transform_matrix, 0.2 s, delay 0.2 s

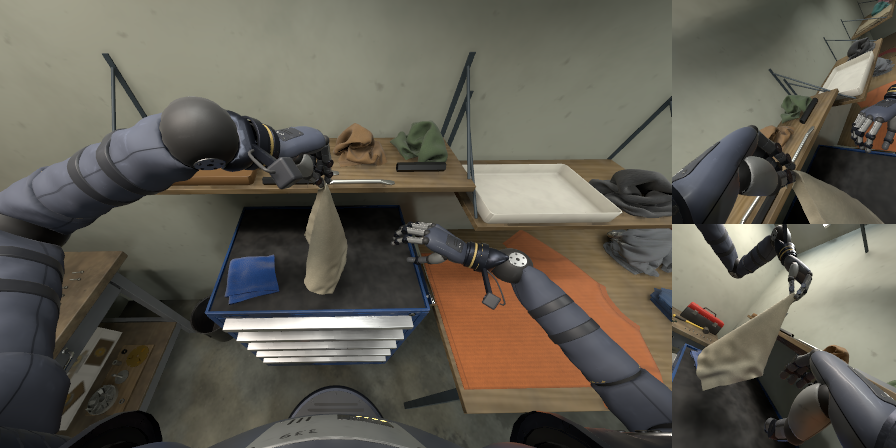R 459 -176 1171, 32 64 -70, 31 63 72, 57, tips 15 11 125, 21 83 126, 4 83 125, -12 84 121, -28 85 109. L 479 28 1384, 26 -22 -94, -72 60 -34, 0, tips 17 -41 125, 23 -54 126, 4 -44 124, -12 -47 122, -28 -49 109. Base. Head 0 49. Camera 129 0 1650, 66 0 -75, 0 -100 0
right matrix: -0.896 0.310 0.319 0.459 0.445 0.627 0.640 -0.176 -0.002 0.715 -0.699 1.171; gripper: 0.057; thumb: 0.015 0.011 0.125; index: 0.021 0.083 0.126; middle: 0.004 0.083 0.125; ring: -0.012 0.084 0.121; little: -0.028 0.085 0.109
left matrix: -0.642 -0.720 0.263 0.479 -0.766 0.604 -0.219 0.028 -0.001 -0.343 -0.939 1.384; gripper: 0.000; thumb: 0.017 -0.041 0.125; index: 0.023 -0.054 0.126; middle: 0.004 -0.044 0.124; ring: -0.012 -0.047 0.122; little: -0.028 -0.049 0.109
base: 0.000 0.000 0.000
head: 0.001 0.849

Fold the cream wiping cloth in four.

right matrix: -0.896 0.310 0.318 0.459 0.444 0.628 0.639 -0.176 -0.002 0.714 -0.700 1.171; index: 0.021 0.083 0.125; middle: 0.004 0.083 0.126; ring: -0.013 0.084 0.122
left matrix: -0.643 -0.719 0.263 0.479 -0.766 0.604 -0.220 0.028 -0.001 -0.343 -0.939 1.384; thumb: 0.018 -0.066 0.115; index: 0.020 -0.039 0.120; middle: 0.005 -0.040 0.122; little: -0.027 -0.049 0.109
head: 0.001 0.848
